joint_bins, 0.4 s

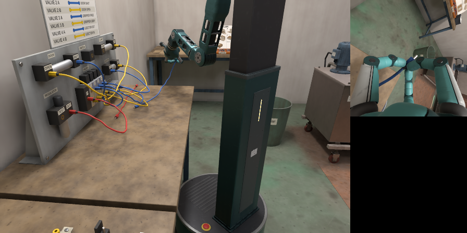R joints 7 9 106 4 -74 96, 552 -134 965, 41 -63 -66, -56 -74 37, 8, tips 0 -16 136, 5 3 130, -13 8 136. Torso joints 757. Base. Camera -690 864 1290, 71 -56 -42, -62 -78 -2

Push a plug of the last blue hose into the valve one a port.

155 143 158 135 91 110 0 128 128 128 128 128 128 128 128 128 128 128 128 128
